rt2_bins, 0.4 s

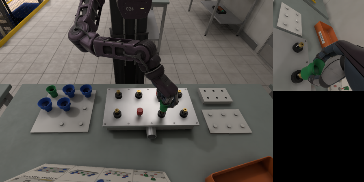R 596 25 144, 11 -2 -99, 69 72 6, 26, tips 12 19 104, 20 56 105, 6 58 106, -8 34 51, -18 33 46. Base. Camera 914 -160 583, -65 15 -74, 19 98 3

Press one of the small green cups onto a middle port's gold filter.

0 127 127 126 128 128 128 225 129 137 126 128 124 127 127 125 127 128 129 126 128 128 127 128 128 128
